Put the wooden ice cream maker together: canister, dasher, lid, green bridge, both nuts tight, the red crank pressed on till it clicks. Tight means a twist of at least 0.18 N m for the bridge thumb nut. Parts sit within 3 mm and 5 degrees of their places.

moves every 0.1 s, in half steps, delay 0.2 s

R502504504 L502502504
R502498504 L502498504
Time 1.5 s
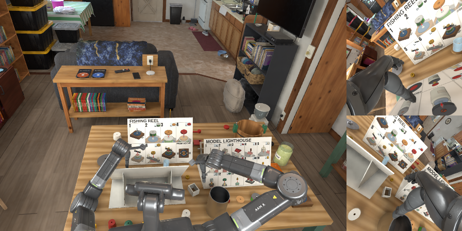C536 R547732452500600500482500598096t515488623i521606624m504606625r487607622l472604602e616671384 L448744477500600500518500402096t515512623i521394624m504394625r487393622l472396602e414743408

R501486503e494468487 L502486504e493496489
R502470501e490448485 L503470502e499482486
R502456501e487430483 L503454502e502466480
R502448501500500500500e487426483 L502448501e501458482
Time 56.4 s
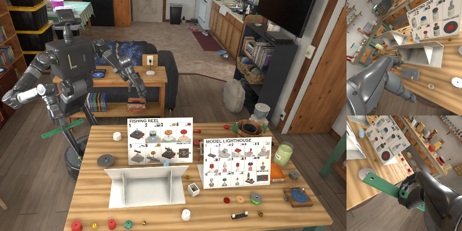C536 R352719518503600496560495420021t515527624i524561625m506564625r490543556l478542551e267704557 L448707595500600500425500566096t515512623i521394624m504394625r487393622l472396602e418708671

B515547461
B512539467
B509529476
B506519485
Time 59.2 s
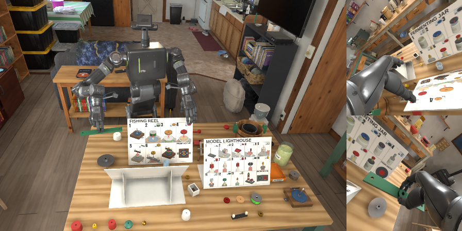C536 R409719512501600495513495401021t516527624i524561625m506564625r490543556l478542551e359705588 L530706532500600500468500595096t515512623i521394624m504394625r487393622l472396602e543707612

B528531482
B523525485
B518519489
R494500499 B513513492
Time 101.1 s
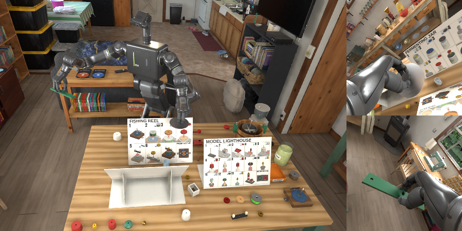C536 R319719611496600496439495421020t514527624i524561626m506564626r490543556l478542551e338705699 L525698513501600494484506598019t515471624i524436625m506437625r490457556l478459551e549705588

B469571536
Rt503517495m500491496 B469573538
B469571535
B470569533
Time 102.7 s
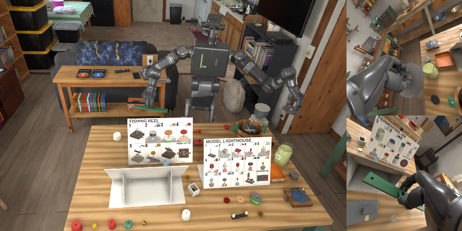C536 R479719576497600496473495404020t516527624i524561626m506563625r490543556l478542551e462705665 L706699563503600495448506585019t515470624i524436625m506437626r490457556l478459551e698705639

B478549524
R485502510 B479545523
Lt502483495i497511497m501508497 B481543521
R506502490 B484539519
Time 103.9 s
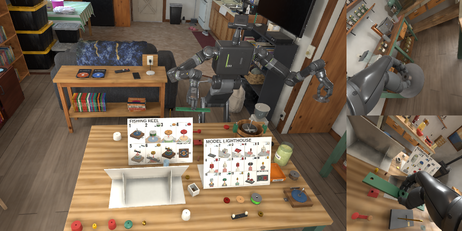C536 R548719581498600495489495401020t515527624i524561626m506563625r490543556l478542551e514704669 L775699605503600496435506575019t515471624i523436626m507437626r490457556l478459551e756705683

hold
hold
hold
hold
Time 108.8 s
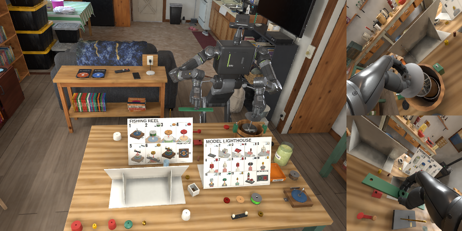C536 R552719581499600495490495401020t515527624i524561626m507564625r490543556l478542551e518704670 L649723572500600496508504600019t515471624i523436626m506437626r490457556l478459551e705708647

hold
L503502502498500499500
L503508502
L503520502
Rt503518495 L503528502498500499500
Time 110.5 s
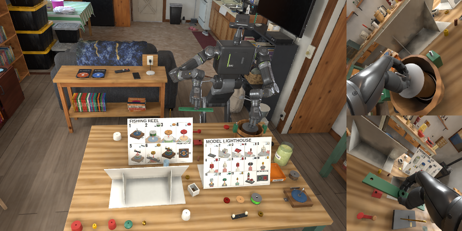C536 R552719581499600495490495401020t515527624i524561626m507564625r490543556l478542551e518704670 L649746572501600494508506600019t514471624i523436625m507437626r490457556l478459551e706718654

hold
hold
Lt502485496i499509497m499506497
L501500503t501494499i499504499m500503499
Lt500501500i500499500m500499500
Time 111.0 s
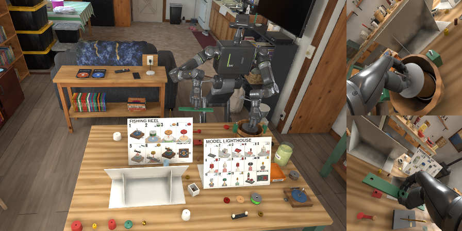C536 R552719581499600495490495401020t515527624i524561626m507564625r490543556l478542551e518704670 L649747572501600495508505600019t514471625i524436625m506437626r490457556l478459551e706718654

Lt500501500
Lt500502500i500498500m500498500
Lt500502500i500498500m500498500
L502496504t500505500i500496500m500495500r500500501
L502488504t501511500i500490500m500490500r500501502l500501504
L502472501t501512499i500492500m500491499r500502506l500501503
L502452501t501505500r500501504l500502506e501476482
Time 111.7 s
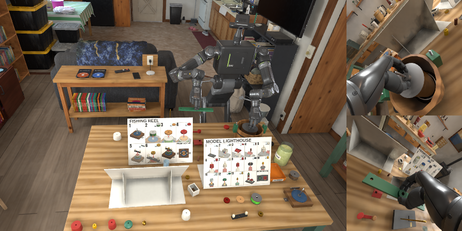C536 R552719581499600495490495401020t515527624i524561626m507564625r490543556l478542551e518704670 L649747572501600495508505600028t514475625i524432625m507432626r490457556l478459551e706718654

L501426503
L502410504t500498500r500502503l501501504
L501416503r500502504
L501436503
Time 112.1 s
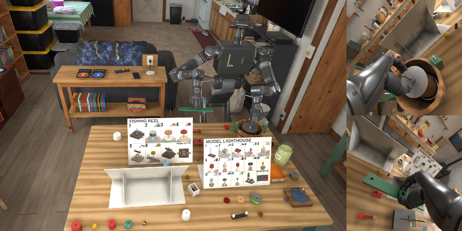C536 R552719581499600495490495401020t515527624i524561626m507564625r490543556l478542551e518704670 L649737572501600494508505600043t515483624i524425625m507425625r490459561l478461558e707715652

L501466503
L503484502r500499501
L503496502
Lr500499501
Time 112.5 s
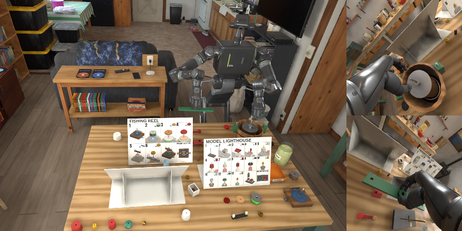C536 R552719581499600495490495401020t515527624i524561626m507564625r490543556l478542551e518704670 L649727572501600495508505600042t515482624i524425625m507424625r490461565l479461559e706710649

hold
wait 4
R517494503 L515494507
R537494501 L530486511
R570492500500498500500 L558474521
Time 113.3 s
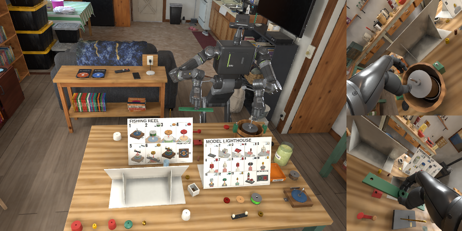C536 R552719581499600495490495401020t515527624i524561626m507564625r490543556l478542551e518704670 L649727572501600495508505600042t515482624i524425625m507424625r490460566l479461559e706710648

R594492499500496500500 L578464526
R614492494 L597458533
R620494491500496500500 L602456536
R621494489 L604458540e579488527
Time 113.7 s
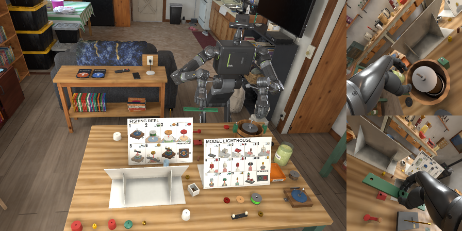C536 R562719581499600495491495400020t515527624i524561626m507564625r490543556l478542551e523706664 L658723575501600494508506600042t515482624i524425625m507424625r490460566l479461559e713710650

R621496489500496500500 L603458539
R622498487 L603458539
R624498488 L604458540
R624498488498498499500 L606460541
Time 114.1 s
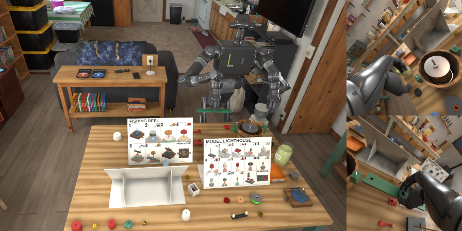C536 R585718578499600496494496400020t515527624i524561626m507564625r490543556l478542551e537710652 L678715582501600494508506600042t515482624i524425625m507424625r490460566l479461559e728709656

R622500487 L604460540
R622502487499498502500 L601462538
R621504489499498502500e594488464 L591466534
R620506491e594486468 L570474528
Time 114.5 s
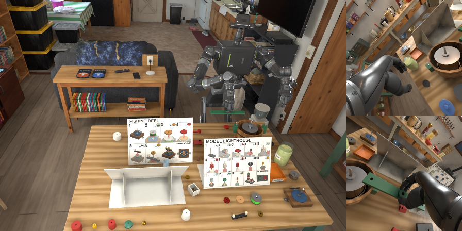C536 R609719575500600495495495400020t515527624i524561626m507564625r490543556l478542551e554711642 L698708589501600494508506600042t515482624i524425625m507424625r490460566l479461559e742706664

R617508492e593484474 L546482521
R614512494499498502500e583474475 L521492512
R604514495e575472480
R578516498e558482489
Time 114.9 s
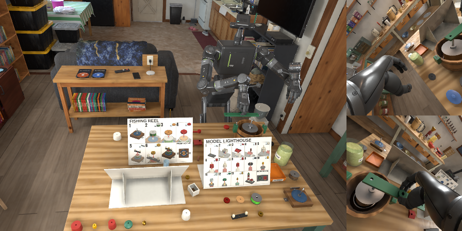C536 R632721573499600495496495400020t515527624i524561626m507564625r490543556l478542551e572709636 L712703594500600494508506600042t515482624i524425625m507424625r490460566l479461559e750704671

R553512502498500499500e543494498
R524504503
L496496502
hold
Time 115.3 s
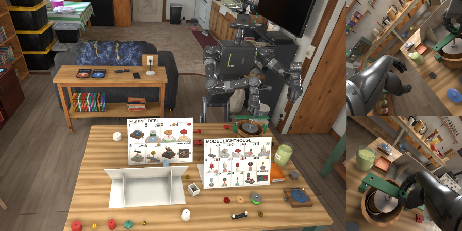C536 R649724572497600495497495400020t515527624i524561626m507563625r490543556l478542551e584705634 L713703594501600494508505600042t515482624i524425625m507424625r490460566l479461559e751704672

hold
hold
hold
hold
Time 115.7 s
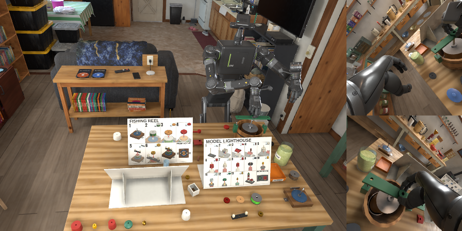C536 R650725572498600494497494400020t515527624i524561626m507563625r490543556l478542551e585705634 L713703594501600495508505600042t515482624i524425625m507424625r490460566l479461559e751703672

R495496504 L495496501
R493496503
hold
hold
hold
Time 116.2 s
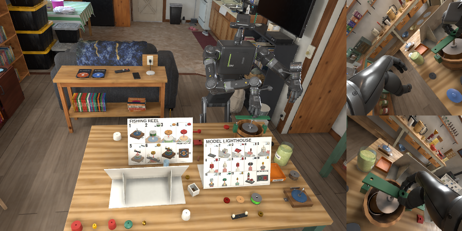C536 R649725572498600494497494400020t515527624i524561626m507563625r490543556l478542551e585706634 L713703594501600494508505600042t515482624i524425625m507424625r490460566l479461559e751703671

R501502503500502500500
R502508501502502501500
R502518501502502501500
R501524498502502501500
R500528500
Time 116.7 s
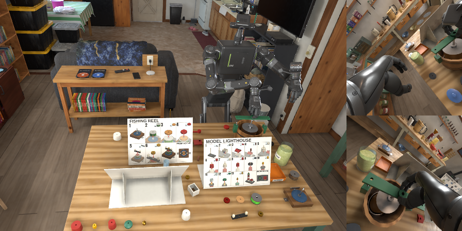C536 R650726572498600495496495400020t515527624i524561626m507563625r490543556l478542551e585706634 L713703594501600494508505600042t515482624i524425625m507424625r490460566l479461559e751703671

R499526502
R498522503
R498516503
R499506502
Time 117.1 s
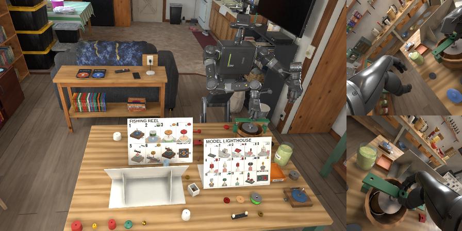C536 R650731572497600496495496400020t515527624i524561626m507563625r490543556l478542551e586708635 L713703594501600495508505600042t515482624i524425625m507424625r490460566l479461559e751703671

hold
Rt501518494i499492497
hold
hold
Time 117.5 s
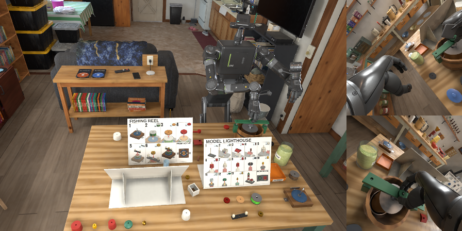C536 R650734572497600496495496400020t515527624i524561626m507563625r490543556l478542551e586709636 L713703594501600494508505600042t515482624i524425625m507424625r490460566l479461559e751703671

R496498502
R496500502
R496506502
R496508502499502497500
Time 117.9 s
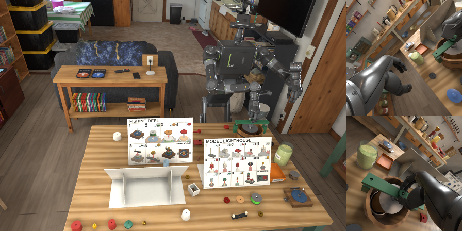C536 R650734572497600496495496400020t515527624i524560625m507564625r490543556l478542551e586709636 L713703594501600495508505600042t515482624i524425625m507424625r490460566l479461559e751703671

R496510502
R497508501
hold
hold
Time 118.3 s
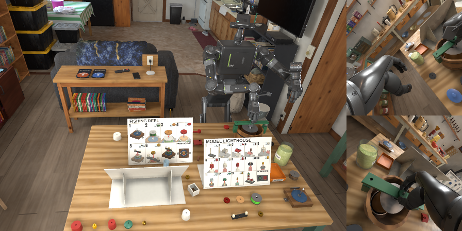C536 R650736572498600496494496400020t515527624i524560625m507564625r490543556l478542551e585710636 L713703594501600494508505600042t515482624i524425625m507424625r490460566l479461559e751703671

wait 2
R499498502
R499498502500502500500
Rt503518495i498493498
R497498501
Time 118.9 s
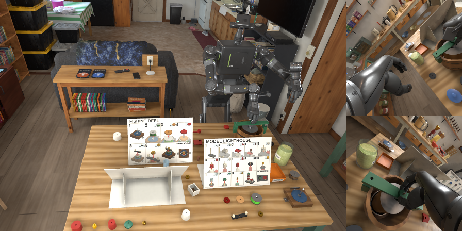C536 R650736572498600496494495400020t515527624i524560625m507564625r490543556l478542551e585711637 L713703594501600494508505600042t515482624i524425625m507424625r490460566l479461559e751703671

hold
hold
hold
R498498503499500502500
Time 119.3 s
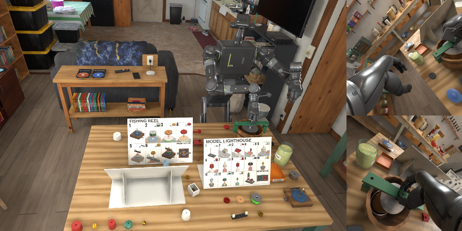C536 R650737572498600496493496400021t515527624i523561625m507564625r490543556l478542551e586711637 L713703594501600495508505600042t515482624i524425625m507424625r490460566l479461559e751703671

R499502502498500503500
R501504503498500508500
R501506503498500508500
R501504503498500508500
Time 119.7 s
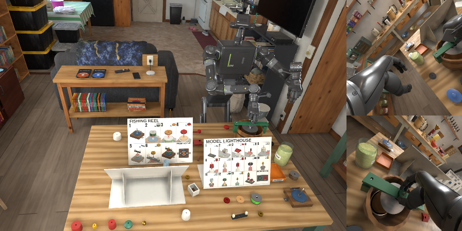C536 R650737572497600495493495400021t516527624i523561626m507564625r490543556l478542551e586711637 L713703594501600495508505600042t515482624i524425625m507424625r490460566l479461559e751703671

R499504502
R498500503498500503500
R496498502
hold
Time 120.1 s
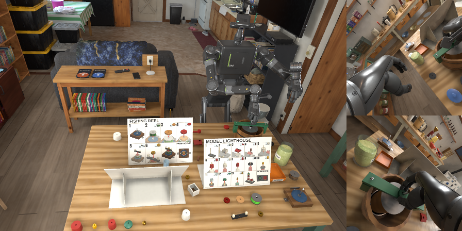C536 R650739572492599494493493400021t516527624i523561626m507564625r490543556l478542551e587711637 L713703594501600495508505600042t515482624i524425625m507424625r490460566l479461559e751703671

hold
hold
R499498502501500498500
R496502502500500496500
R496504502
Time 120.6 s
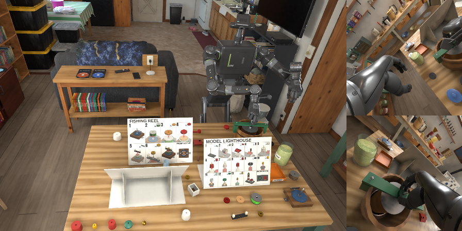C536 R650739572491599493494493400021t516527624i523561626m507564625r490543556l478542551e587711637 L713703594501600494508505600042t515482624i524425625m507424625r490460566l479461559e751703671

R496504502500502496500
hold
hold
Rt501513497i499494498m500493497
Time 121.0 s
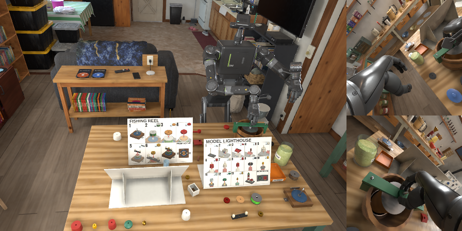C536 R650740572494600494493493400020t516527624i523561626m507564625r490543556l478542551e587712637 L713703594501600494508505600042t515482624i524425625m507424625r490460566l479461559e751703671

Rt500505499i500498499m500497499
Rt500499500i500501500m500501500
Rt500499500i500501500m500501500
Rt500498500i500502500m500502500
Rt500498500i500502500m500502500
R496494502t500495500i500507500m500506500r500499501l500499501
R496486502t500490500i500514500m500511500r500499502
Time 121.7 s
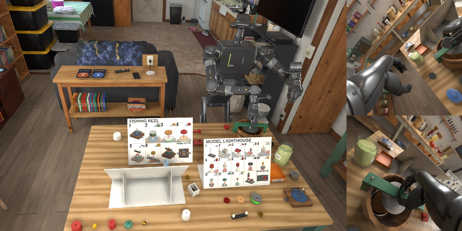C536 R650740572494600494493494400025t515525624i524563626m507566626r490543556l478542551e587712637 L713703594501600495508505600042t515482624i524425625m507424625r490460566l479461559e751703671

R497468501i500513500m500510500r500498506l500499504
R497450501t500495500r500499504l501497505e499476486
R499424502r500499506l501499506e502462480
R497404501r500499505
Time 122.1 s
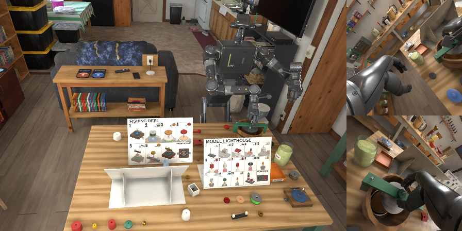C536 R650738572494600494493494400044t515516624i524576626m507576626r490542558l478541552e587711637 L713703594501600495508505600042t515482624i524425625m507424625r490460566l479461559e751703671

R499390502l500501503
R499392502l500500502
R498410503r500500501e504444479
R496436502e495446481
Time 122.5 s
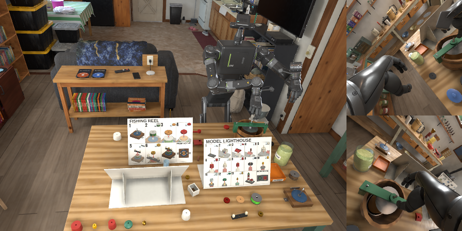C536 R650722572494600494493493400048t515515624i524578626m507578626r490540565l478540558e588703633 L713703594501600494508505600042t515482624i524425625m507424625r490460566l479461559e751703671

R495464501500500500500e491464488
hold
hold
hold
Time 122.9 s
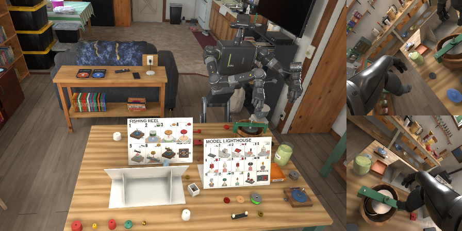C536 R650709572494600494493493400048t515515624i524578626m507578626r490540566l478539560e588694629 L713703594501600494508505600042t515482624i524425625m507424625r490460566l479461559e751703671

hold
B501499500
B502495500
B505488500
B508482501
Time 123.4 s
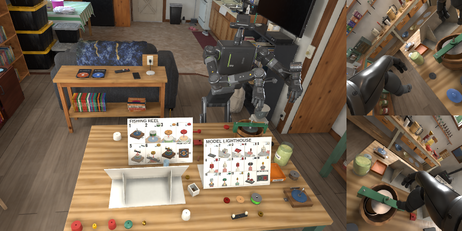C536 R650709572494600494493494400048t515515624i524578626m507578626r490540566l478539560e588693629 L713703594501600494508505600042t515482624i524425625m507424625r490460566l479461559e751704671

B511476501
B514470500
B517463500
B519458501
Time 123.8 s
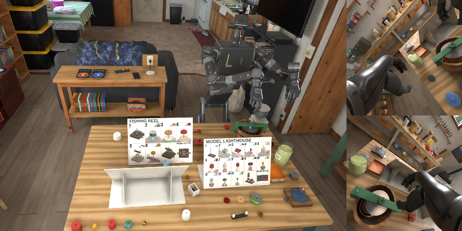C536 R644709568494600494493493400048t515515624i524578626m507578626r490540566l478539560e581694625 L707703591501600494508506600042t515482624i524425625m507424625r490460566l479461559e744703667

B524453503
B526449503
L476510469504500498500 B526445501
B526441500
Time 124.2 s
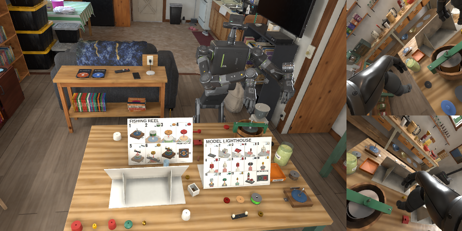C536 R631706563494599492494492401048t515515624i524578626m507578626r490540566l478539560e564694616 L694701586500600493507507599042t515482624i524425625m507424625r490460566l479461559e727703657

B527438501
B528437502
B529435501
B530432501
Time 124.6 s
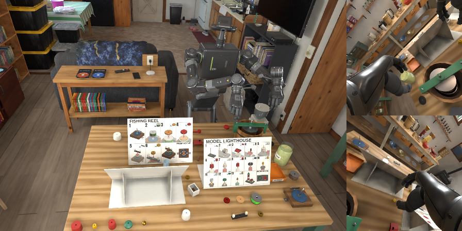C536 R605709544495600494493494400048t515515624i524578626m507578626r490540566l478539560e541694602 L668702568501600495507505600042t515482624i524425625m507424625r490460566l479461559e703703641

B532429498
B532429500
B533430502
L514508488 B533432503
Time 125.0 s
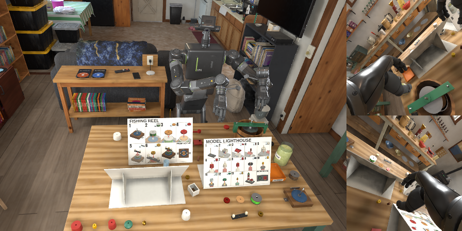C536 R577706533495600493494492400048t515515624i524578626m507578626r490540566l478539560e518693586 L640700557502600494507506600042t515482624i524425625m507424625r490460566l479461559e677703627

B531434503
B529436502
B531437504
R486500501 B530441503
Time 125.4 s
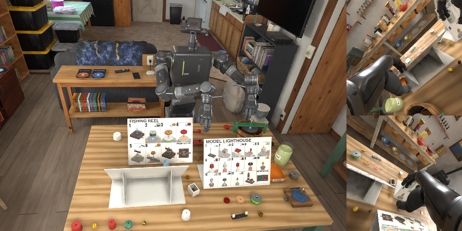C536 R554709513494600494494494400048t515515624i524578626m507578626r490540566l478539560e492693570 L617703536501600495507505600042t515482624i524425625m507424625r490460566l479461559e651704612

B528444502
B527446498
B523450499
B518457501
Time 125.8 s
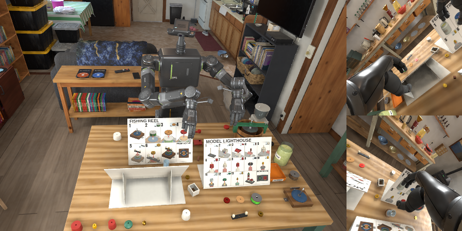C536 R531709497495600494495494400048t515515624i524578626m507578626r490540566l478539560e467694555 L593702521501600495506505600042t515482624i524425625m507424625r490460566l479461559e629704599

B514463501
B512468501
B510474501
B509479500
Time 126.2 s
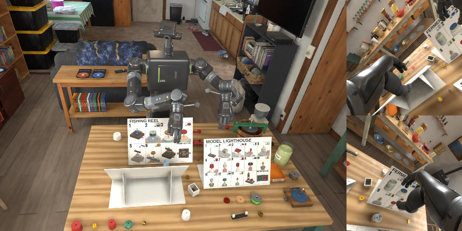C536 R514708488495600494495493400048t515515624i524578626m507578626r490540566l478539560e451694544 L577702512501600495505505600042t515482624i524425625m507424625r490460566l479461559e613704590

B506485500
B504492500
hold
hold
